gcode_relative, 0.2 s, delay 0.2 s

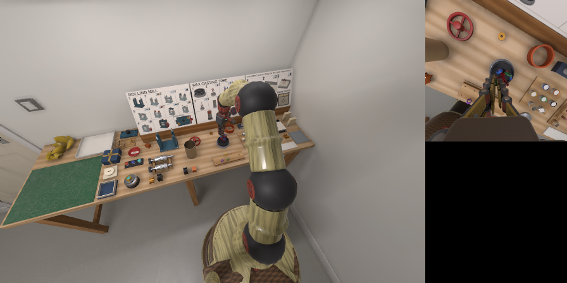R 668 -97 137, 0 0 -100, 48 -88 0, 4. Camera 51 168 890, 59 -19 -79, -30 -95 0

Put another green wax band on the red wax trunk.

G91 G1 X0.3 Y0.1 Z0.3 A0.0 B0.0 C0.0 S18.6
